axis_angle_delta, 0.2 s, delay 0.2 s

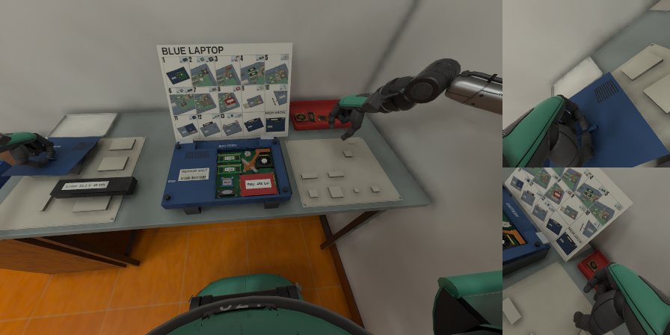R 506 -307 104, 1 0 -100, 94 33 1, 21, tips 14 22 124, 15 72 125, 7 44 74, -10 40 66, -22 39 59. L 537 571 18, -1 -1 -100, -100 -2 1, 0, tips 17 -37 106, 19 -54 108, 6 -44 63, -10 -42 56, -22 -41 52. Base. Head -6 46. Camera 137 -8 452, 59 -7 -80, -10 -100 1

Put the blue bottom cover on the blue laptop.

right position: 0.0 0.0 0.0; gripper: 2.1; thumb: 0.0 0.1 0.0; index: 0.0 0.0 0.1; middle: -0.1 0.0 0.1; ring: 0.0 -0.1 -0.1; little: 0.0 0.0 0.0
left position: -0.3 -1.4 3.5; thumb: 0.3 -2.0 -1.4; index: 0.4 1.9 -1.6; middle: 0.0 -0.1 -0.1; ring: -0.1 -0.1 -0.1; little: 0.0 -0.1 -0.1
base: 0.0 0.0 0.0
